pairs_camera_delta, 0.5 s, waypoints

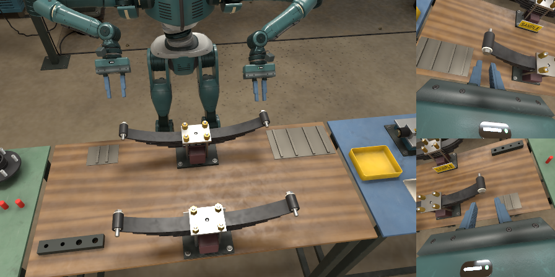R -318 -153 1098, 9 99 10, -99 10 -9, 39. L 193 -150 1169, 7 99 9, -99 8 -9, 17. Base. Camera 1004, 1 -64 -77

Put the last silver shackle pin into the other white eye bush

R: position x=-3 y=-8 z=-5 rotation rx=+0.0 ry=+0.3 rz=+0.4 | L: position x=-1 y=-62 z=-26 rotation rx=+0.5 ry=+0.0 rz=+0.0 grip=+22
